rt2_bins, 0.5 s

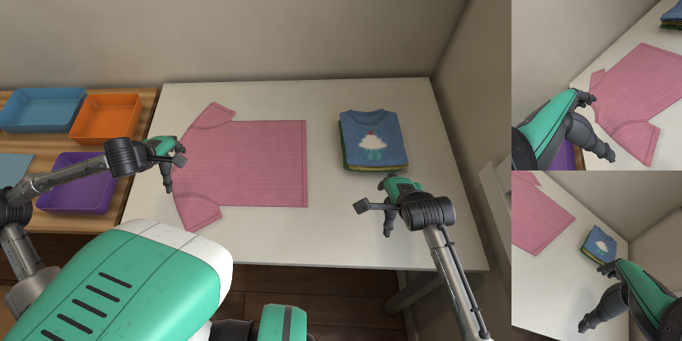R 458 -413 928, 0 0 -100, 100 0 0, 96, tips 15 -12 123, 21 106 124, 4 106 125, -13 107 122, -28 104 102. L 502 101 974, 0 0 -100, -100 0 0, 96, tips 15 12 123, 21 -106 124, 4 -106 125, -13 -107 122, -28 -104 102. Base. Camera 89 -221 1642, 53 15 -84, 13 -99 -9

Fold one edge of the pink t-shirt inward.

0 148 165 126 128 128 130 91 128 145 129 128 112 129 128 111 128 128 111 128 129 118 132 116 121 112 128 128 131 91 128 111 129 128 144 129 128 145 128 128 145 128 128 137 132 128 128 128
